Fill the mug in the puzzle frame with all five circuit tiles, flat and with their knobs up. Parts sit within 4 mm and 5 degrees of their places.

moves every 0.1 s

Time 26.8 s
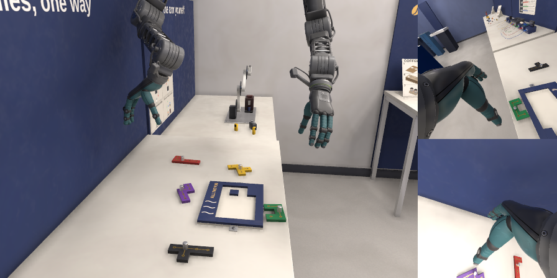C520 R446577507505599486408510539096t515488623i521606624m504606625r487607622e442503588 L570583486475597495496504600096t515512623i521394624m504394625r487393622e605516597

hold
R502497501499500500500
R505493503497500500500
R511485507494500501500
R518477512491500502500
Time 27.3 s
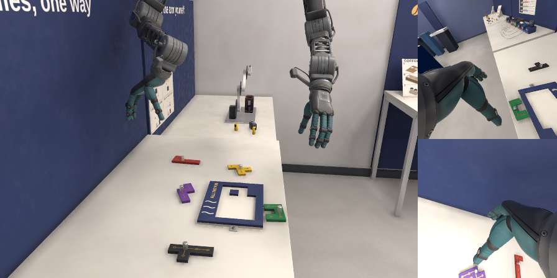C520 R449573509504598480408512538096t515488623i521606624m504606625r487607622e440504591 L570583486475597495497504600096t515512623i521394624m504394625r487393622e605516597

R525469515487500502500
R528464517485500502500
R529461518484500502500e490506522
R530461519484500502500e495506520
R531461519484500502500e507512523
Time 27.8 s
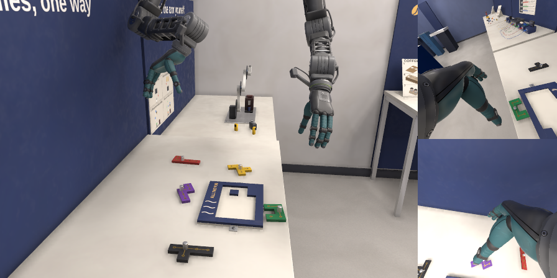C520 R463554517500589455407517534096t515488623i521606624m504606625r487607622e436507603 L570583486475597496497504600096t515512623i521394624m504394625r487393622e605516597

R532462518484500502500e520517528
R531462518484500502500e529519531
R530461518484500502500e534517532
R528463517485501502500e534515530
R526467515486501502500e533511526
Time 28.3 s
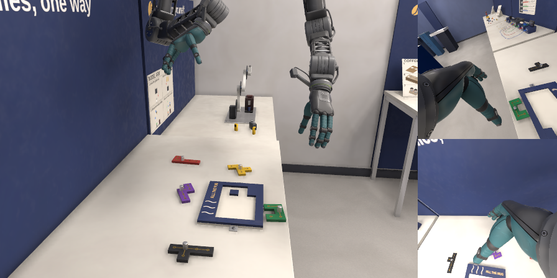C520 R478534524497574433407522529096t515488623i521606624m504606625r487607622e449516618 L570583486475597496497504600096t515512623i521394624m504394625r487393622e605516597

R520474511489500502500e524507519
R514483508492500501500
R507491504495500501500
hold
R501499500
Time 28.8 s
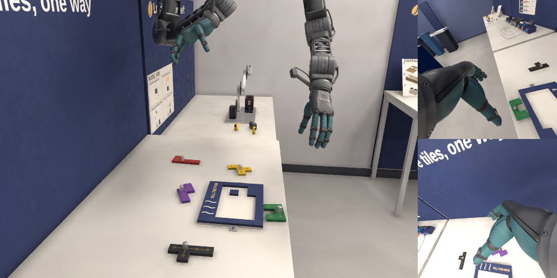C520 R483528527496567426406523526096t515488623i521606624m504606625r487607622e456518623 L570583486475597495497504600096t515512623i521394624m504394625r487393622e605516597

hold
hold
B502500496
B507500485
R500500499 B515500470
B522500455
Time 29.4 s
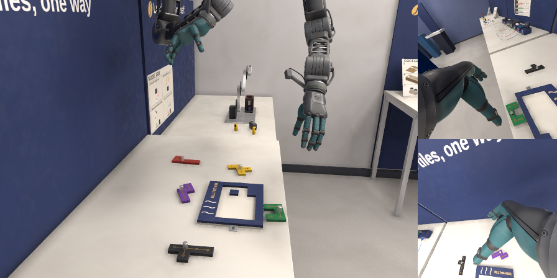C520 R477528526492567426408523531096t515488623i521606624m504606625r487607622e455518623 L561583480475597497502504600096t515512623i521394624m504394625r487393622e604516592

B529501442
B534503432
B537504425
B538506422
B538508422
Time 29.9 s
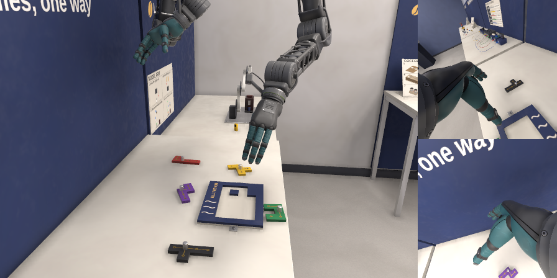C520 R450528524474567431419523553096t515488623i521606624m504606625r487607622e453518624 L520583459475597503527504596096t515512623i521394624m504394625r487393622e590516558

B536510426
B531511434
B525511444
B519509456
B513506471
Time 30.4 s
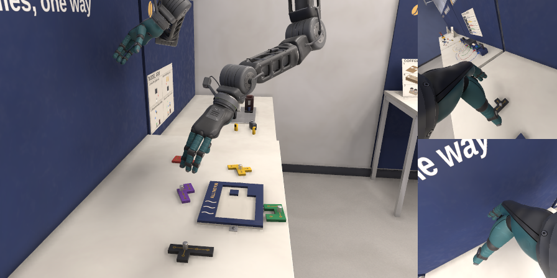C520 R433528527460567437431523569096t515488623i521606624m504606625r487607622e456518624 L488583449476597508546504589096t515512623i521394624m504394625r487393622e574516530

B506502487
hold
hold
hold
hold
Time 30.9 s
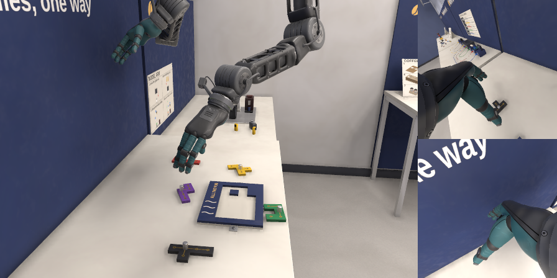C520 R432528527460567438432523569096t515488623i521606624m504606625r487607622e456518624 L486583449476597509547504588096t515512623i521394624m504394625r487393622e573516527

hold
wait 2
Li498500500m500512501r500507501
Li496500500m500543488r500533498
Li495500500m501558464r502561474
Lm502544455r502555453
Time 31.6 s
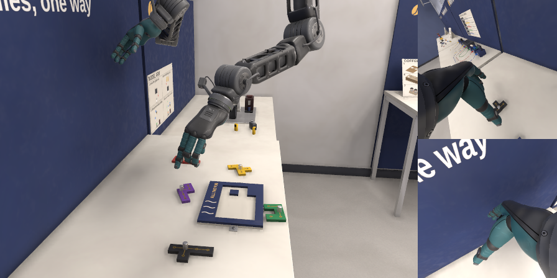C520 R432528527459567438432523569096t515488623i521606624m504606625r487607622e456518624 L486583448476597509547504588076t515512623i517395624m505447602r486445608e573516527

Li498500500m502519466r504529451
Lr502507473
Lm500502493
Lm500501495r500500495
L500500501500501500500t500490501i500510501
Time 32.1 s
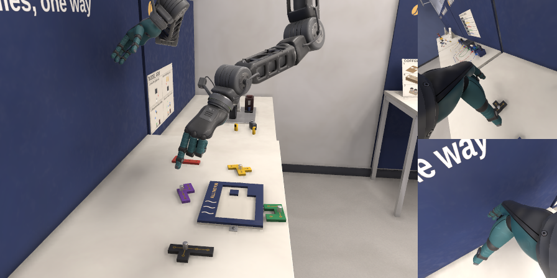C520 R432528527459567438432523569096t515488623i521606624m504606625r487607622e456518624 L486583449476597509547504588071t515512623i515395624m506457575r490460568e573516527

L499499503500503499500t500488501i500511501
L499499505499507499500t500486501i500514501
L497498508499512498500t500488500i500513500
L498497511498517497500t500487500i500513500
L496497513498519497500t500487500i500512500
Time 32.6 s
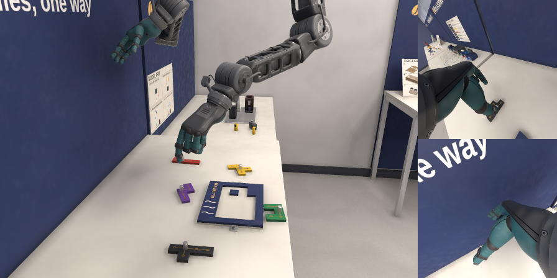C520 R432528527459567438432523569096t515488623i521606624m504606625r487607622e456518624 L485582453482598510563504577039t515491624i516418625m506457574r490460566e577514523

L497497514498520497500t500488500i500512500
L496497514498520497500t500490500i500512500
L497497514497520498500t500491500i500510500
L496497515497519498500t500492500i500504500
L496497515497519498500t500501500
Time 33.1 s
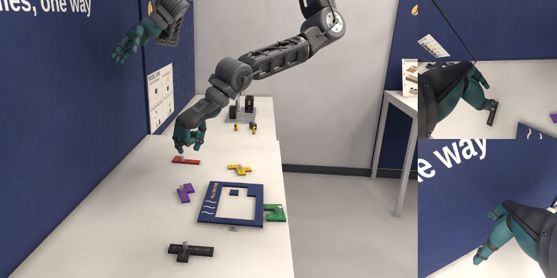C520 R432528527459567438432523569096t515488623i521606624m504606625r487607622e456518624 L484581460490599510586504551017t515476625i516431625m506457574r490460566e582510515

L496497515497520498500t500496499i500507499m500500498r500500498
L497497515497520498500t500499500i500501500m500499500r500501500
L497497515497520498500t500494499i500504499m500500499r500500499
L496498515497520499500t500501500i499500500m500500501r500500501
L497497514497520499500t500496499i500505499m500500499r500499499
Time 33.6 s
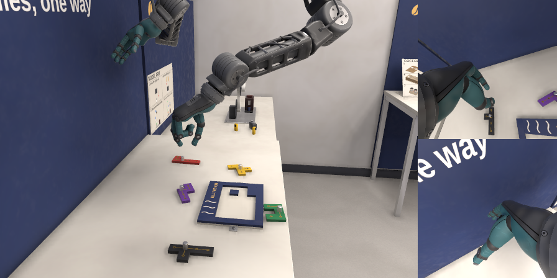C520 R432528527459567438432523569096t515488623i521606624m504606625r487607622e456518624 L483580468496600506598503518013t515474624i515435625m506457573r490460565e584507508

L497497515497520499500t500499500i500499500m500500501r500500501
L497497515496519500500t500495499i500503499m500500499r500500499
L497497516496519500500t500501501i500496501m500500501r500500501
L497497516497520500500
L497497515497520500500r500500501
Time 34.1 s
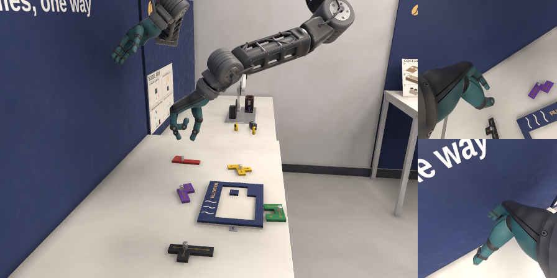C520 R432528527459567438432523569096t515488623i521606624m504606625r487607622e456518624 L481578475497600501599503483013t515473624i516433625m506457574r490460566e584504504

L497498515496520500500i499499500
L497498515496519501500
L497497515497520501500
L498497515497520501500
L497497515497520502500
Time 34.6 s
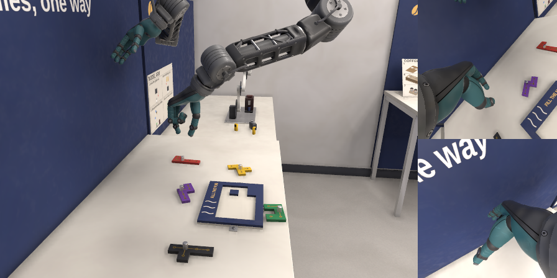C520 R432528527459567438432523569096t515488623i521606624m504606625r487607622e456518624 L480577483495600495587502450014t515473625i515433625m506457574r490460566e582503502

L497498515497519502500
L498498515497519502500
L498497515497520502500
L498497515497520503500
L497498515497520503500
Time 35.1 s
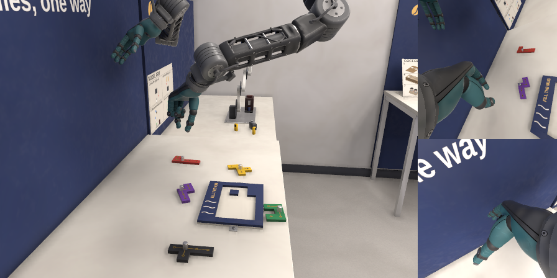C520 R432528527459567438432523569096t515488623i521606624m504606625r487607622e456518624 L479576490488599492565502424014t515473625i515433625m506457574r490460566e579502500

L498498515497519503500
L498498515498519503500
L498497515498520503500
L497497514498520503500
L497497514499520503500
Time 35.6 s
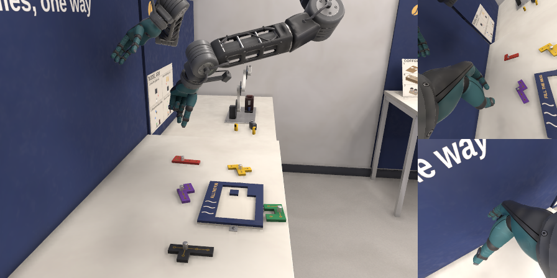C520 R432528527459567438432523569096t515488623i521606624m504606625r487607622e456518624 L477574498480598493534501406014t515473625i515433625m506457574r490460566e575502499

L499498514499519503500
L498498514499519504500
L498498514499520504500
L497498514500520504500
L497497514500520504500
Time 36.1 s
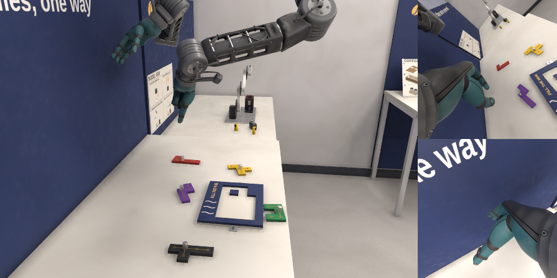C520 R432528527459567438432523569096t515488623i521606624m504606625r487607622e456518624 L476573505472596501500501400014t515473625i515433625m506457574r490460566e570502498

L498497514500520504500
L498498514500519504500
L498498513500519503500
L497498513501520503500
L497497514501520504500
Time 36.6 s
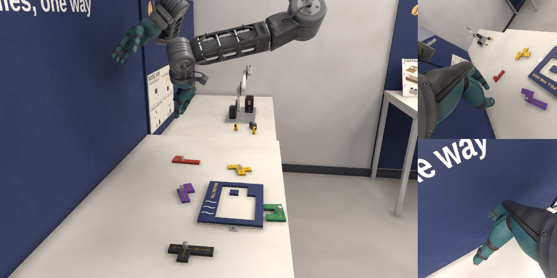C520 R432528527459567438432523570096t515488623i521606624m504606625r487607622e456518624 L475572513468594512466500406014t515473625i515433625m506457574r490460566e563502497

L497497513501519504500
L498498514502519504500
L497498512502518503500
L498498510501515502500
L498499507501510501500
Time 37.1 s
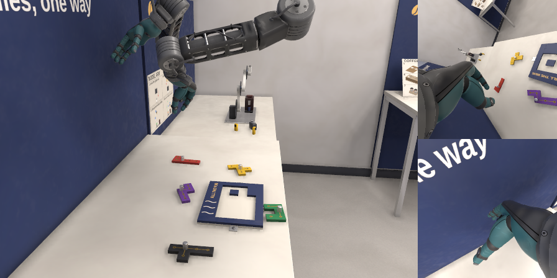C520 R432528527459567438432523570096t515488623i521606624m504606625r487607622e456518624 L474571519468592524439500420014t515473625i515433625m506457574r490460566e556501497

L499499503501505501500
L500500501
L500500500
hold
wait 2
R500501500 L500501500
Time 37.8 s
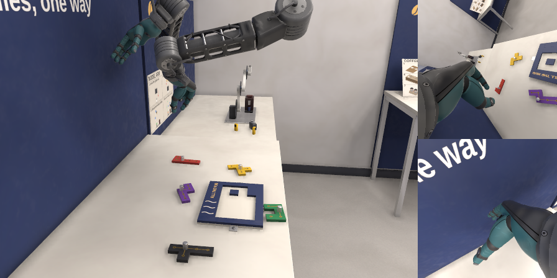C520 R432528527459567438432523569096t515488623i521606624m504606625r487607622e456518624 L474571520468591526437500422014t515473625i515433625m506457574r490460566e555501498

R500504500e500504500 L500504500e500503499
R500509500e500509500 L500509500e500509499
R500514500e500515500 L501514500e500515499
R500519500e500519500 L501519500e500519500
R500523500e500521501 L500523500e499522500
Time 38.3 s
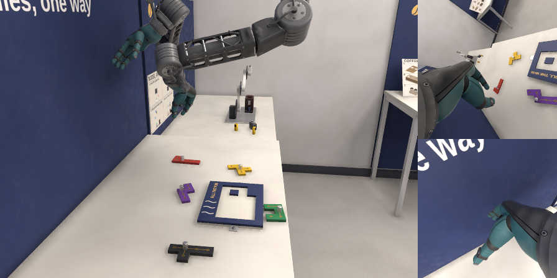C520 R432533527459567438432523569096t515488623i521606624m504606625r487607622e456523624 L474576520468591526437500422014t515473625i515433625m506457574r490460566e555506497

R500527500e501522502 L500527500e498523502
R500525500e501522501 L500525500e499522501
R500524500e501522501 L500524500e499522500
R500522500e500522500 L500522500e500522500
R500521500e500522500 L500521500e500522500
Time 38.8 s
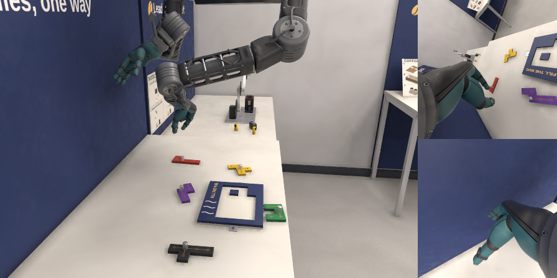C520 R431546527459567438432523569096t515488623i521606624m504606625r487607622e456534624 L474589520468591526437500422014t515473625i515433625m506457574r490460566e554518498

R500521501e500522500 L500521500e500522500
R500522500e500522500 L500522499e500522500
R500522500e500522500 L500522500e500522500
R500522500e500522500 L500522500e500522500
R500521500e500522500 L500521500e500522500
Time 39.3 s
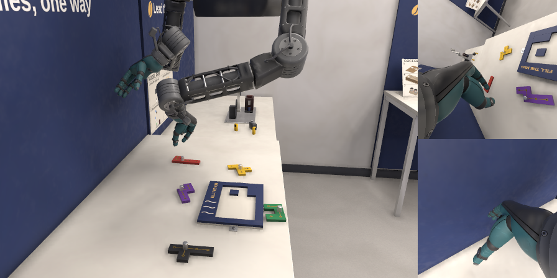C520 R432557527459567438432523569096t515488623i521606624m504606625r487607622e456545624 L474600520468591526437500422014t515473625i515433625m506457574r490460566e555529498

R500521500e499522500 L500520500e500522499
R500521500e500522500 L500521500e500522500
R500522500e500522500 L500523500e499522500
R500523500e500522500 L500523500e499522500
R500523500e500522500 L500522500e500522500
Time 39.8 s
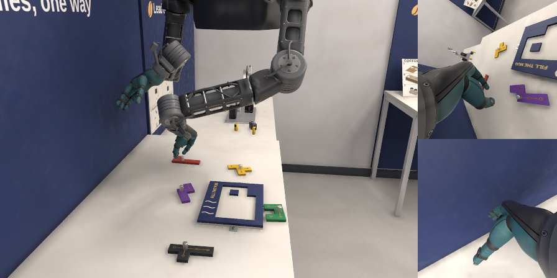C520 R432568527459567438432523569096t515488623i521606624m504606625r487607622e456556624 L474611520468591526437500422014t515473625i515433625m506457574r490460566e554540498

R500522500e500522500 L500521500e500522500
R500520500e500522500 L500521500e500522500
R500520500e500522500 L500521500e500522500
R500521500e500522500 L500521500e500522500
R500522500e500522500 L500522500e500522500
